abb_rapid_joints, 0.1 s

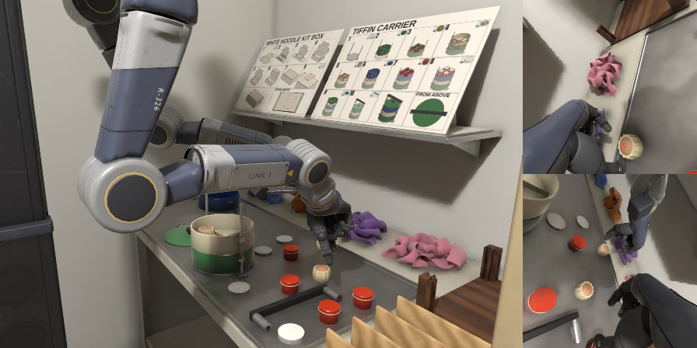R joints 5 -10 -5 96 16 -49 -51, 421 -159 902, 16 -20 -97, 77 64 0, 29, tips 15 16 124, 15 77 125, 7 44 74, -10 40 66, -21 39 60. L joints 3 30 -49 53 7 -37 0, 566 12 867, 16 20 -97, -77 64 0, 29, tips 15 -17 124, 15 -77 125, 6 -44 74, -10 -40 66, -21 -39 59. Torso joints 780. Base. Camera -103 -690 1240, 54 81 -23, 83 -55 0
T_ROB_R: MoveAbsJ [4.6,-10.2,-5.5,96.0,15.9,-49.5,-51.0], vmax, fine, tool0;
T_ROB_R: g_MoveTo 29.3;
T_ROB_R: Set_thumb [14.9,16.0,124.5];
T_ROB_R: Set_index [14.8,76.9,125.4];
T_ROB_R: Set_middle [6.6,43.8,74.3];
T_ROB_R: Set_ring [-9.8,39.9,66.2];
T_ROB_R: Set_little [-20.9,38.9,60.0];
T_ROB_L: MoveAbsJ [3.0,29.7,-48.6,52.8,7.5,-37.0,-0.4], vmax, fine, tool0;
T_ROB_L: g_MoveTo 28.7;
T_ROB_L: Set_thumb [15.1,-16.7,124.2];
T_ROB_L: Set_index [14.6,-77.1,125.1];
T_ROB_L: Set_middle [6.4,-43.7,74.3];
T_ROB_L: Set_ring [-9.6,-40.3,65.8];
T_ROB_L: Set_little [-21.2,-39.1,59.3];
Set_torso [780.1];
Set_base [0.0,0.0,0.0];

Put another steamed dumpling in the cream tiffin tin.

T_ROB_R: Set_thumb [15.0,15.3,124.5];
T_ROB_R: Set_index [14.8,76.6,125.4];
T_ROB_R: Set_middle [6.6,43.9,73.7];
T_ROB_R: Set_ring [-9.8,39.9,65.6];
T_ROB_R: Set_little [-20.6,39.0,60.1];
T_ROB_L: MoveAbsJ [2.0,29.9,-48.4,50.2,7.3,-34.8,0.1], vmax, fine, tool0;
T_ROB_L: g_MoveTo 34.6;
T_ROB_L: Set_thumb [15.1,-12.7,124.2];
T_ROB_L: Set_index [15.6,-81.1,125.1];
T_ROB_L: Set_middle [6.5,-43.8,74.4];
T_ROB_L: Set_little [-20.9,-39.0,59.2];
Set_base [-0.2,0.2,0.0];
